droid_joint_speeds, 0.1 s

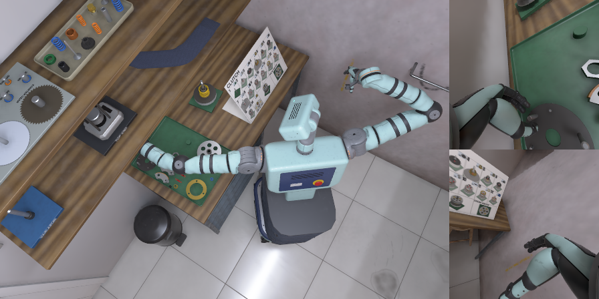R joints 83 103 -25 135 134 -108 95, 395 -266 1096, 0 0 -100, 100 0 0, 81, tips 13 -10 103, 18 89 104, 3 89 105. L joints 1 84 29 42 118 -109 -21, 275 768 857, -43 4 -90, -90 9 43, 28, tips 13 -19 105, 20 -60 106, 5 -59 105. Torso joints 158. Base. Camera -341 274 2351, 35 5 -93, -9 -99 -8

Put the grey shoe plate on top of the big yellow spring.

[-0.01, 0.01, 0.00, 0.00, 0.00, 0.01, -0.01, 0.00, 0.000, 0.000, 0.000, 0.000, 0.000, 0.000, 0.000, 0.000, 0.000, 0.02, -0.11, -0.04, 0.04, -0.11, 0.13, -0.06, 0.65, 0.000, 0.000, 0.000, 0.000, 0.000, 0.000, 0.000, 0.000, 0.000, 0.000, 0.000, 0.000, 0.00]
